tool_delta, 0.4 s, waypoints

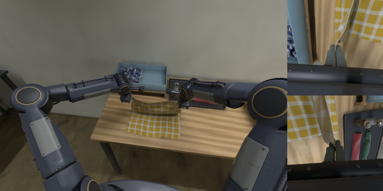R 218 566 502, 7 90 42, 13 -43 90, 2. L -85 566 543, 7 90 42, -13 43 -89, 2. Base. Head 8 45. Camera 726, 0 71 70, 100 0 0

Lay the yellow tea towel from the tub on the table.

R503379539489499500498 L496622539511500501498 B500500500
